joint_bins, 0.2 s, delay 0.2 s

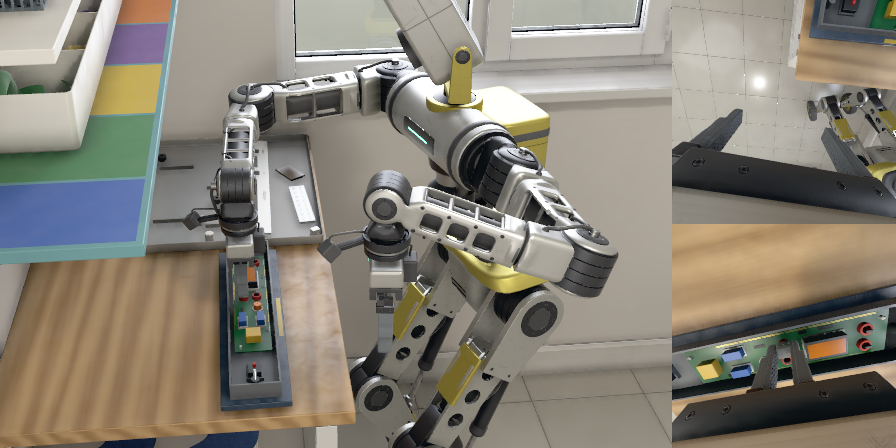R joints 88 12 -92 81 88 -87 87, 464 1 55, 0 0 -100, -29 -96 0, 18. L joints 110 80 -89 111 -79 108 -172, 358 380 199, 0 0 -100, -42 -91 0, 110. Torso joints 359. Base. Camera 894 1469 1075, -33 -80 -51, -92 39 -1

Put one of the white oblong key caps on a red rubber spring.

129 128 128 128 128 127 128 39 128 128 128 128 128 128 128 255 128 128 128 128
